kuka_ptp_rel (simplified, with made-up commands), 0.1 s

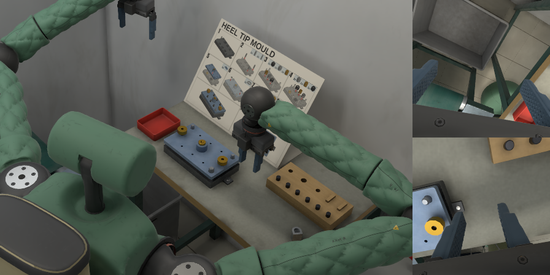R joints 105 47 -85 130 -73 96 -82, 549 -124 104, 0 -1 -100, -24 -97 1, 44. L joints 93 57 -67 90 92 -116 34, 797 453 189, 0 0 -100, 0 -100 0, 110. Torso joints 453. Camera -594 -631 1283, 65 37 -66, 54 -84 6

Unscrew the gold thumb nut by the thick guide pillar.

R: PTP_REL {A1 0.48, A2 -2.29, A3 -0.60, A4 -0.77, A5 0.06, A6 -0.76, A7 1.39}
L: PTP_REL {A1 0.09, A2 -0.05, A3 0.01, A4 -0.06, A5 0.02, A6 -0.09, A7 0.01}
SET_torso({t1 -1.2})
